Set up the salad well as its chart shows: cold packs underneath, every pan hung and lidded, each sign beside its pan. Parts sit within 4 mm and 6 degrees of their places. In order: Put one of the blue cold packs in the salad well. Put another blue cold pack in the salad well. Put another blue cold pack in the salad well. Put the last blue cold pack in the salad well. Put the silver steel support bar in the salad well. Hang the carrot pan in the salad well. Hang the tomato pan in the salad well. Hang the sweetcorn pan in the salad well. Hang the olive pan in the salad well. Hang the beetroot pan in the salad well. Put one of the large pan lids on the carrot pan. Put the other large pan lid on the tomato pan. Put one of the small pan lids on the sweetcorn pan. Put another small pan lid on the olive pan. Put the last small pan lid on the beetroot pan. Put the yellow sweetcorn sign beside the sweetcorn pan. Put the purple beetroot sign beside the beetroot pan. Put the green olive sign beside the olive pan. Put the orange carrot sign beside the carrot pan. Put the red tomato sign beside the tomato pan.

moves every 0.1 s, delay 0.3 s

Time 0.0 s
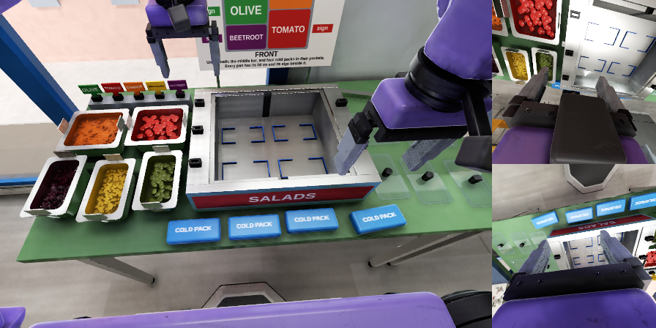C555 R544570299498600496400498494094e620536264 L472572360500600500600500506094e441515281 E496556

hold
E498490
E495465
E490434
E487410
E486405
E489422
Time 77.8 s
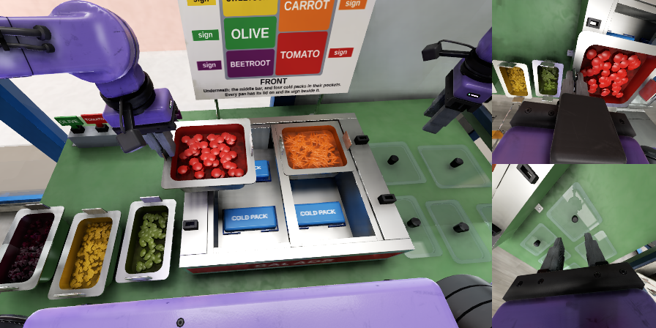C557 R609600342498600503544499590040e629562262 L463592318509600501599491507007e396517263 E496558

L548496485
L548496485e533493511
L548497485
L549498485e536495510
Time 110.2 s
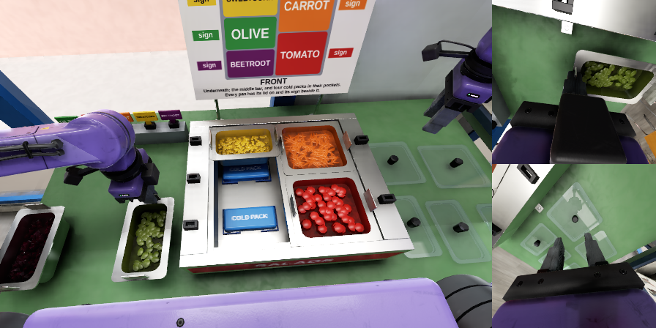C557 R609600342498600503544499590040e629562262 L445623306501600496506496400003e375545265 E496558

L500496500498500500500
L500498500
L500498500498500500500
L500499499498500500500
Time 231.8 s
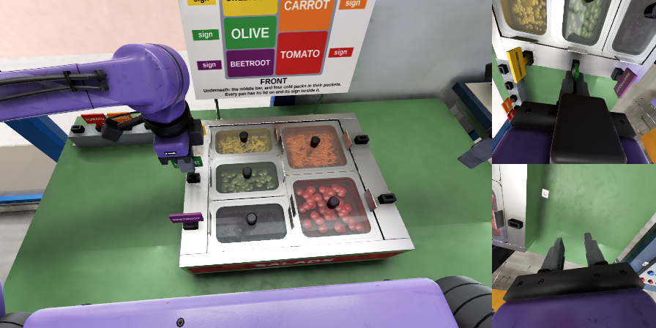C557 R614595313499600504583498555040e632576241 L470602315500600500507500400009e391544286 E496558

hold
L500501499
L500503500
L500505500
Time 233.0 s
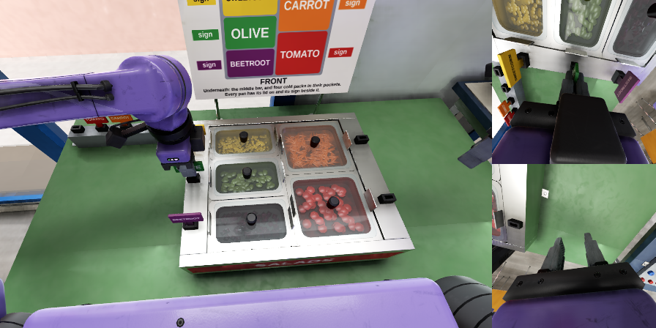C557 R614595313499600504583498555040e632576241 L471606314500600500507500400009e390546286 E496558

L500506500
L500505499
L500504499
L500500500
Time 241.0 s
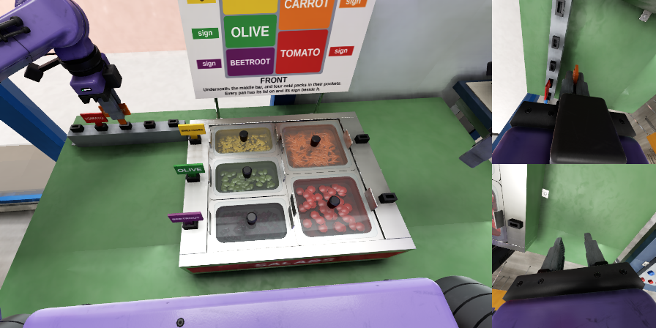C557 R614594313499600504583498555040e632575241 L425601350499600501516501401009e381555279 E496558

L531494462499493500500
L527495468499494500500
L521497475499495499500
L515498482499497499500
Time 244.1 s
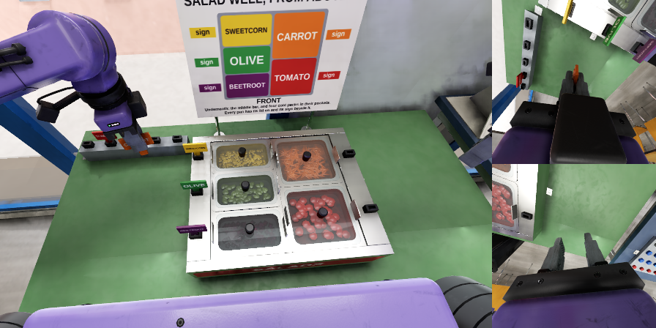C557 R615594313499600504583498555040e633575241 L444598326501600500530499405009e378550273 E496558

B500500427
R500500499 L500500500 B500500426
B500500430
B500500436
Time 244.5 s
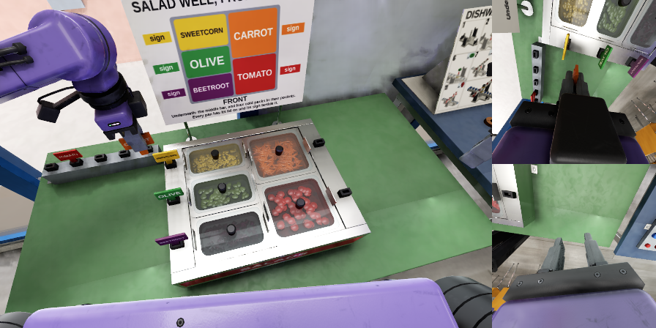C557 R615594313499600504583498555040e632575241 L444598326501600499530499405009e378550273 E496558

B500500446
R499499500 B500500459
B500500474
R498499501 L498500500 B500500489
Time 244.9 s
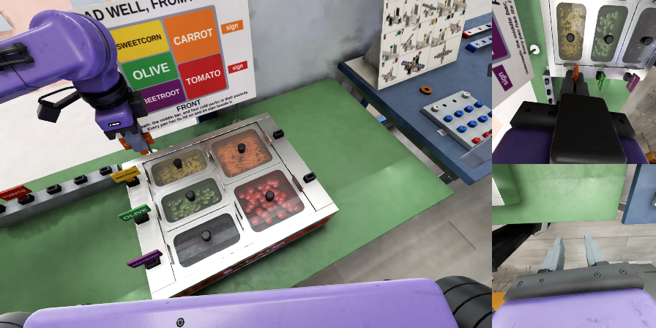C557 R615594313499600504583498555040e632576241 L444598326500600499530499405009e378550273 E496558

L498500499
hold
hold
R500500500
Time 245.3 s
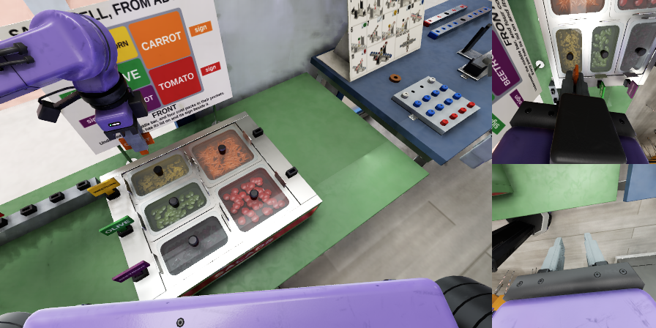C557 R615594313499600504583498555040e632576241 L444598326500600499530499405009e378550273 E496558

hold
hold
hold
L507501504500499500500
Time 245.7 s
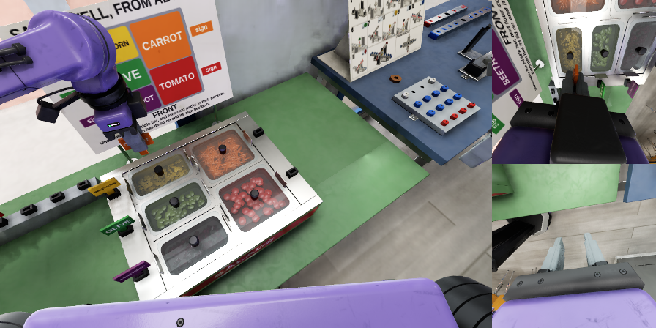C557 R615594313499600504583498555040e632575241 L444598326501600500530499405009e378550273 E496558

L516502508500498500500
L529504515500497500500
L537505521500496500500
L545507525500496500500e534493536
L548508527500495500500
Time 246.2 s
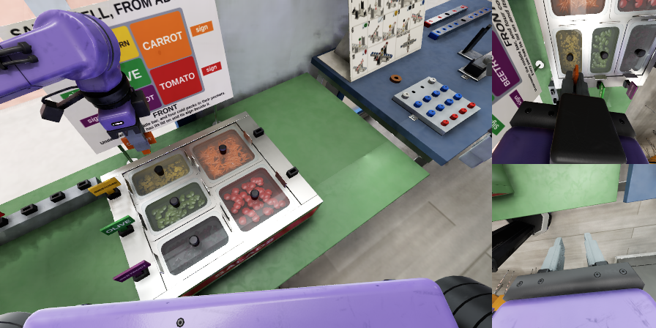C557 R615594313499600504583498555040e633575241 L446598327501600499531499405009e380549275 E496558

L550508528501495500500
L551508529501495499500e545499533
L551508529501495499500
L551508528501494499500
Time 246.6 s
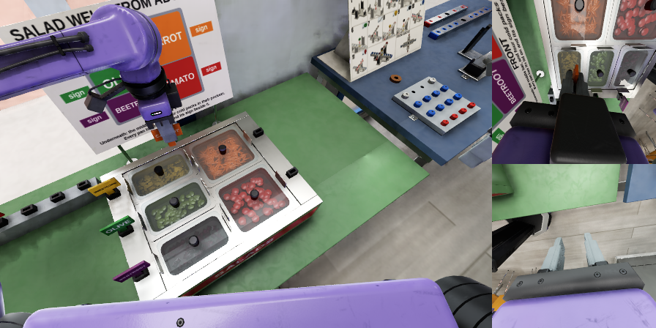C557 R614594313499600504583498555040e632575241 L460601335500600499535499407009e391546287 E496558

L551507528501494499500e551505525
L551507528501494499500
L551507528501495500500
L551507528501495500500e558511515
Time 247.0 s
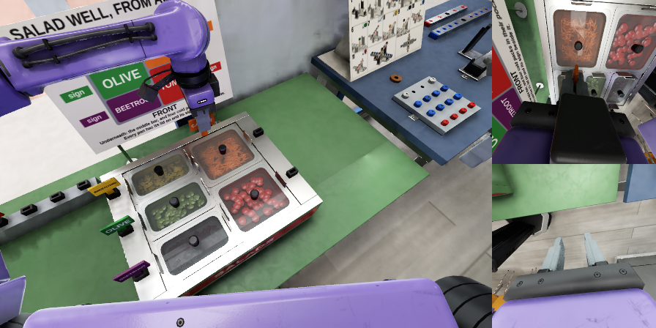C557 R614594313499600504583498555040e632575241 L478603345500600499541499409009e408545297 E496558

L551509527501495500500
L549513525501495499500
L537521520501496499500
L523528513
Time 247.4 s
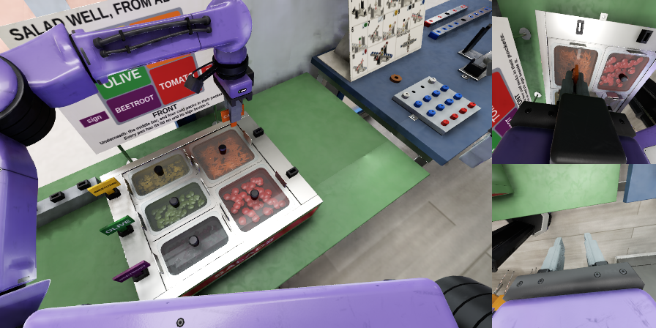C557 R614594313499600504583498555040e632575241 L495606354500600498547499412009e428547304 E496558

L510528506
L503523503e502514503
L500514500
hold
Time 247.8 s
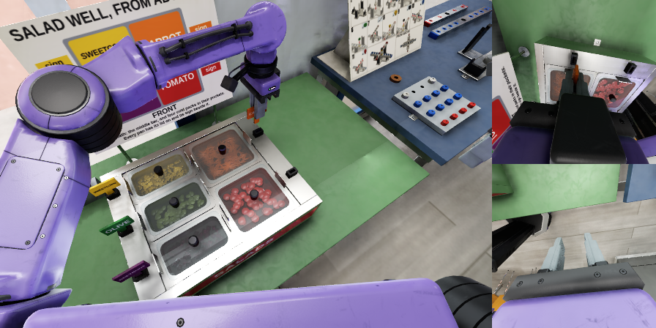C557 R614595313499600504583498555040e632575241 L509612361500600498551499414009e445554306 E496558

hold
L500500500
hold
hold
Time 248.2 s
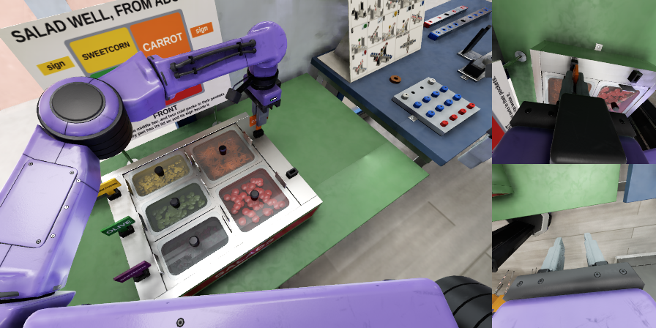C557 R615595313499600504583498555040e632576241 L510619362501600499552499414009e446558307 E496558

L499500501
L499501502
L499502501
L500503500
L500504500
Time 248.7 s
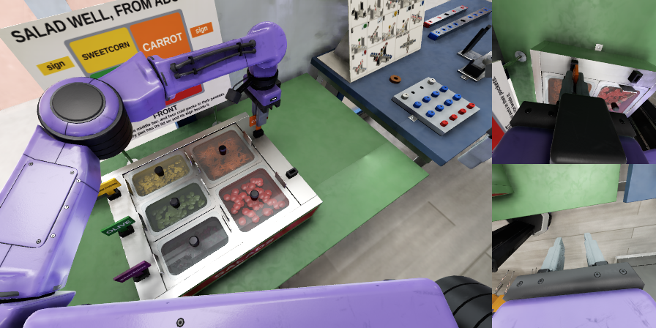C557 R615595313499600504583498555040e632576241 L510619362501600499552499414009e446558307 E496558

L500505500
L499506500
L499506499
L499506500
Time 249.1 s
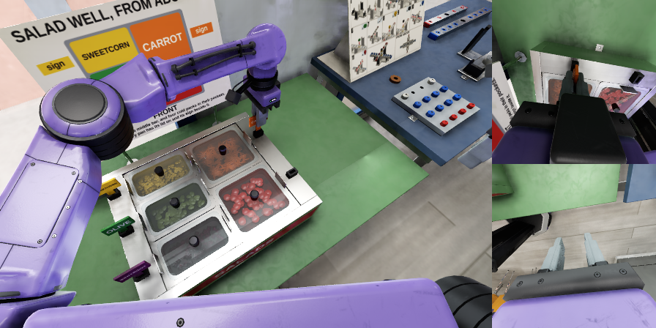C557 R614595313499600504583498555040e632576241 L510621362500600499552499414009e446559307 E496558

L500507500
L499508500
L499499500500500500500
hold
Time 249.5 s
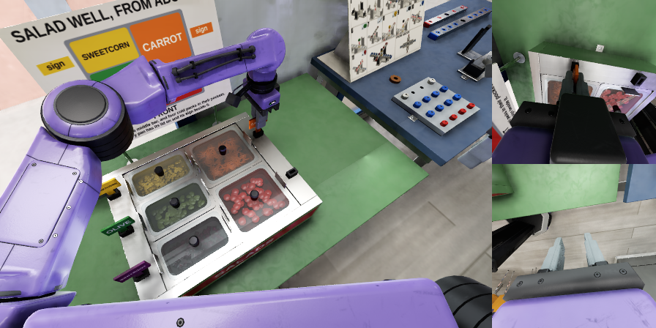C557 R614595313499600504583498555040e632576241 L510622362501600499552499414009e446559307 E496558

hold
L499498499
hold
hold
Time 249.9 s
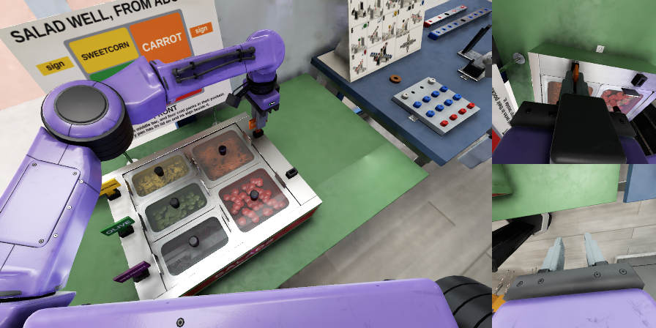C557 R614595313499600504583498555040e632576241 L510623362501600499552499414009e446559307 E496558

hold
L500500500500500501500
hold
hold
hold
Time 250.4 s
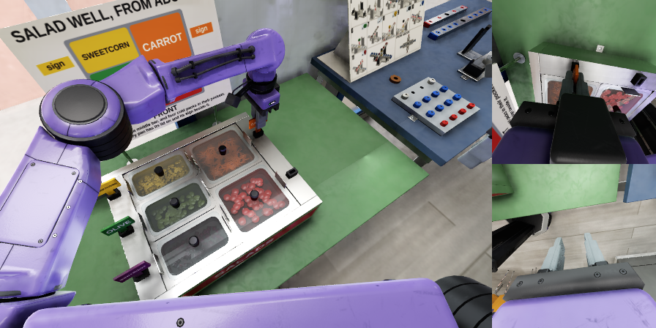C557 R614595313499600504583498555040e632576241 L510622362501600499552499414009e445559307 E496558

L500501499
L500503499
L500505499
L500507500
L500507500
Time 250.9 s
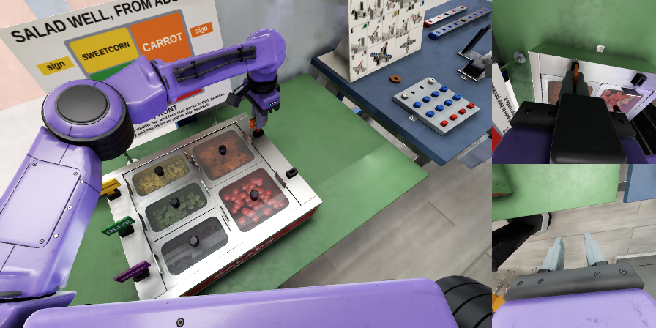C557 R614595313499600504583498555040e632576241 L510622362500600500552500414009e446559307 E496558

L500507500
L500507500
L500507499
L500507500
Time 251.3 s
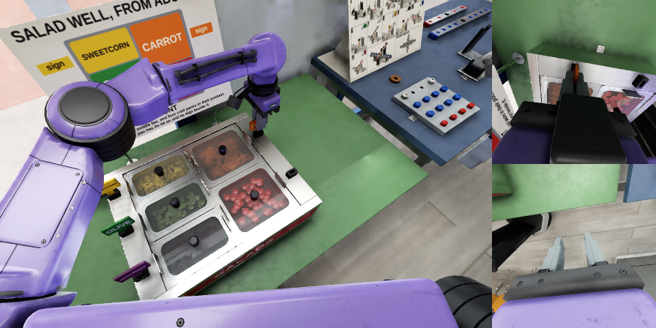C557 R614595313499600504583498555040e632576241 L510624362500600499552500414009e446560307 E496558

L499506500
L500500500
hold
hold
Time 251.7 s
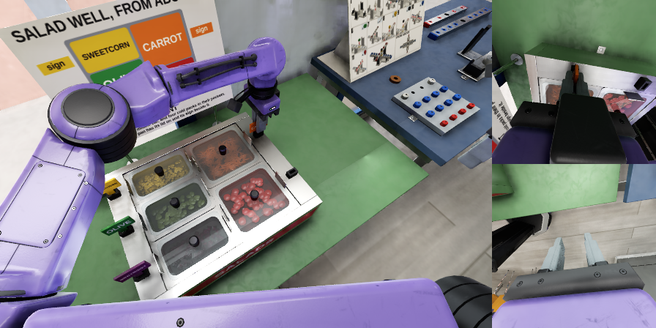C557 R614595313499600504583498555040e632576241 L510626362500600500552500414009e446561307 E496558

hold
hold
hold
L500500500500500500515
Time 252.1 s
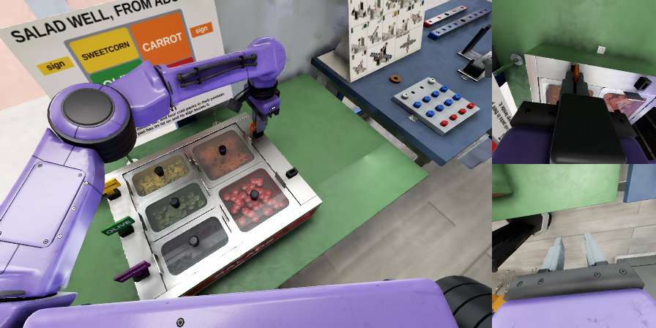C557 R614595313499600504583498555040e632576241 L511626362500600500552500414009e447561307 E496558

L500500500500500500514
hold
hold
hold
hold
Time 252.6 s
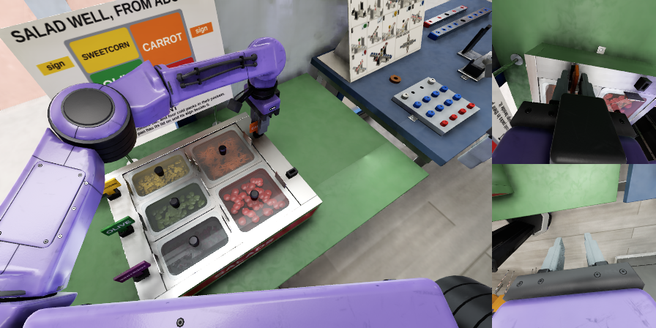C557 R614595313499600504583498555040e632576241 L511626362500600500552500414023e447561307 E496558

L500498500
L500490499500499500500
L499479499
L497464498
L493455496
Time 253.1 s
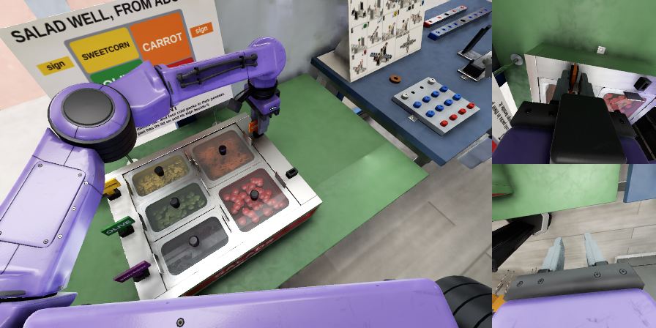C557 R614595313499600504583498555040e632576241 L511625362500600500552500414023e447560307 E496558

L479462487e469476496
L462476478
L448491471
L442499468e430487487
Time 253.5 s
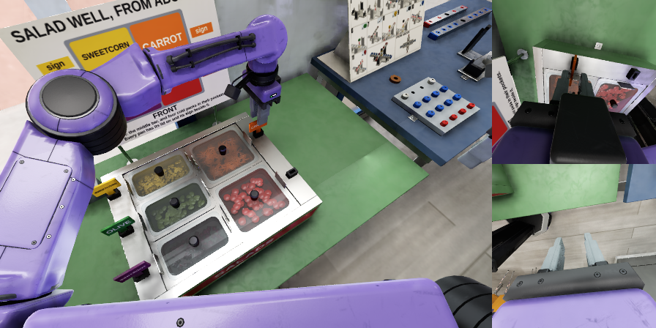C557 R614595313499600504583498555040e632576241 L508612361500600500552500415023e443552306 E496558

L441502465499499500500
L441502465
L442501465e439497473
L442501466
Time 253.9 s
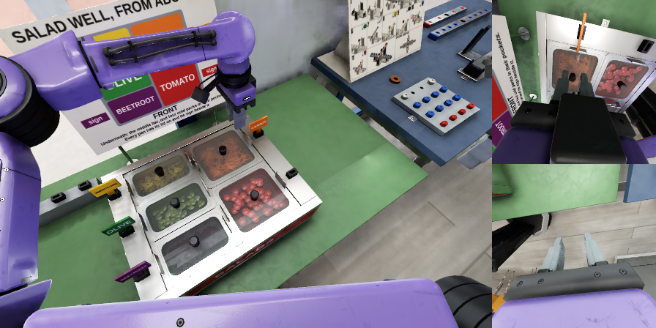C557 R615595313499600504583498555040e632576241 L492610352501600501552500415023e426548304 E496558

L442501466
L441501467e446505462
L441500465
L441499465
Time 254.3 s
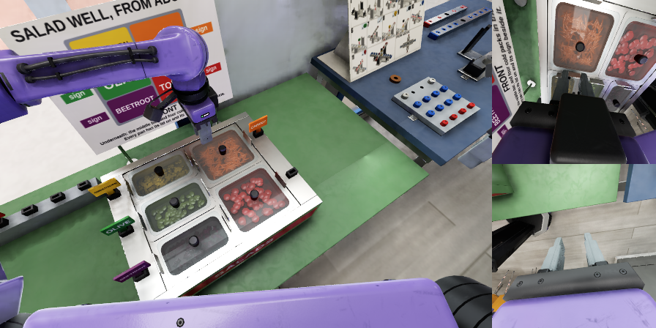C557 R614595313499600504583498555040e632576241 L472610341501600501553500415023e403546296 E496558

L441499465e454515449
L440500466
L440501467
L441501468
